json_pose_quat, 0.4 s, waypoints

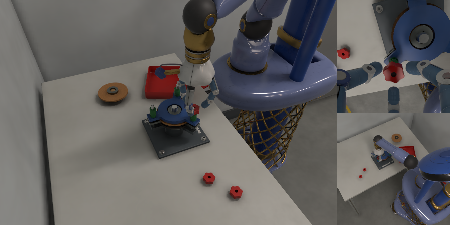R 421 266 155, 0 0 -100, -67 -74 0, 39, tips 0 -27 147, 25 14 147, -24 14 146. Camera 673 758 647, -25 -68 -69, -94 35 -1
{"arm": {"position": [0.421, 0.266, 0.155], "rotation": [0.001, -0.933, 0.361, 0.001], "gripper": 0.039, "thumb": [0.000, -0.027, 0.147], "index": [0.025, 0.014, 0.147], "middle": [-0.024, 0.014, 0.146]}}

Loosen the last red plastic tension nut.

{"arm": {"position": [0.421, 0.266, 0.145], "rotation": [0.001, -0.933, 0.360, 0.000], "gripper": 0.012, "thumb": [0.000, -0.015, 0.144], "index": [0.013, 0.008, 0.143], "middle": [-0.013, 0.008, 0.143]}}
